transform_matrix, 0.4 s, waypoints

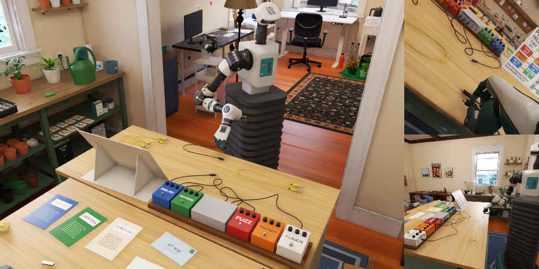R 243 -367 41, 0 0 -100, 61 -79 0, 1, tips 18 35 106, 19 56 108, 6 45 63, -10 43 56, -22 41 51. Base. Camera 1711 -1174 1051, -80 37 -48, 42 91 0
matrix: 0.793 0.609 0.001 0.243 0.609 -0.793 0.002 -0.367 0.002 -0.001 -1.000 0.041; gripper: 0.001; thumb: 0.018 0.035 0.106; index: 0.019 0.056 0.108; middle: 0.006 0.045 0.063; ring: -0.010 0.043 0.056; little: -0.022 0.041 0.051
base: 0.000 0.000 0.000

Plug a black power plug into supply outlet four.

matrix: 0.794 0.607 0.010 0.245 0.607 -0.794 0.003 -0.367 0.009 0.004 -1.000 0.042; gripper: 0.000; thumb: 0.018 0.042 0.103; index: 0.020 0.050 0.105; middle: 0.006 0.045 0.064; ring: -0.010 0.044 0.055; little: -0.021 0.041 0.051
